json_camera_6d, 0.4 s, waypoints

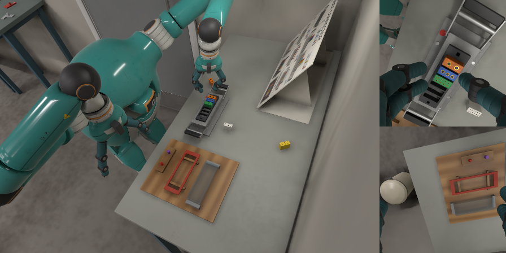R -166 58 666, 16 59 79, 58 -70 41, 126, tips 0 -75 146, 12 74 147, -12 74 147. L 68 -147 968, 3 61 79, 100 2 -5, 36, tips 0 27 145, 12 -26 147, -12 -25 146. Base. Camera 793, -15 -60 -79
{"right": {"position": [-0.166, 0.058, 0.666], "rotation": [-0.800, -0.394, 0.454, 0.580, -0.701, 0.414], "gripper": 0.126, "thumb": [0.000, -0.075, 0.146], "index": [0.012, 0.074, 0.147], "middle": [-0.012, 0.074, 0.147]}, "left": {"position": [0.068, -0.147, 0.968], "rotation": [0.045, -0.791, 0.610, 0.998, 0.015, -0.054], "gripper": 0.036, "thumb": [0.000, 0.027, 0.145], "index": [0.012, -0.026, 0.147], "middle": [-0.012, -0.025, 0.146]}, "base": [0.000, 0.000, 0.000]}

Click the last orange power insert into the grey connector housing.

{"right": {"position": [-0.166, 0.057, 0.666], "rotation": [-0.800, -0.394, 0.453, 0.580, -0.701, 0.415], "gripper": 0.126, "thumb": [0.000, -0.075, 0.146], "index": [0.012, 0.074, 0.147], "middle": [-0.012, 0.074, 0.147]}, "left": {"position": [0.079, -0.213, 1.016], "rotation": [-0.265, -0.836, 0.480, 0.962, -0.196, 0.190], "gripper": 0.025, "thumb": [0.000, 0.019, 0.144], "index": [0.012, -0.019, 0.145], "middle": [-0.012, -0.018, 0.145]}, "base": [0.000, 0.000, 0.000]}
